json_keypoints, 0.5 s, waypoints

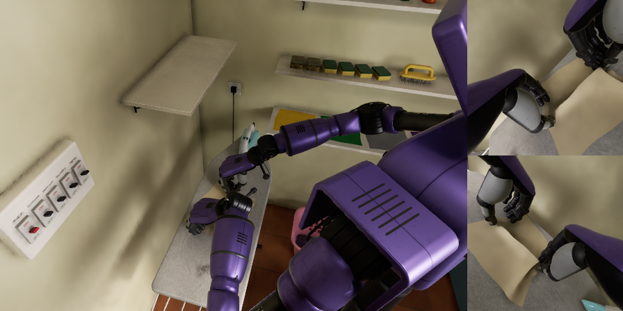R 742 235 919, 0 1 -100, 59 81 0, 0, tips 23 73 215, 37 93 220, 7 86 216, -22 88 213, -48 92 191. L 613 422 906, -1 -1 -100, -86 -50 1, 48, tips 26 -45 217, 37 -119 219, 7 -119 219, -22 -120 212, -49 -123 191. Camera -97 732 2089, 63 -37 -69, -50 -87 2
{"right": {"points": [742.0, 234.6, 1039.4, 736.1, 227.2, 919.4, 747.9, 243.4, 919.5], "thumb": [22.6, 73.5, 214.6], "index": [36.9, 92.7, 219.8], "middle": [7.1, 86.2, 216.3], "ring": [-21.9, 88.1, 213.0], "little": [-48.0, 91.7, 191.3]}, "left": {"points": [613.7, 422.9, 1025.8, 583.4, 405.3, 906.2, 641.9, 439.3, 905.5], "thumb": [26.1, -44.9, 217.4], "index": [37.1, -118.9, 219.0], "middle": [7.2, -118.5, 219.3], "ring": [-22.0, -119.8, 212.5], "little": [-48.5, -122.7, 190.9]}}

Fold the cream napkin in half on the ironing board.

{"right": {"points": [742.9, 234.4, 1057.1, 736.5, 226.5, 937.1, 748.3, 242.7, 937.1], "thumb": [28.8, 89.7, 208.9], "index": [35.4, 78.0, 214.0], "middle": [7.2, 85.6, 216.6], "ring": [-21.9, 88.6, 213.0], "little": [-48.0, 91.6, 191.3]}, "left": {"points": [613.6, 423.0, 1025.8, 583.3, 405.3, 906.1, 642.0, 439.5, 905.5], "thumb": [26.2, -44.9, 217.5], "index": [37.2, -119.0, 218.9], "middle": [7.3, -118.7, 219.3], "ring": [-22.0, -119.9, 212.4], "little": [-48.5, -122.9, 191.0]}}
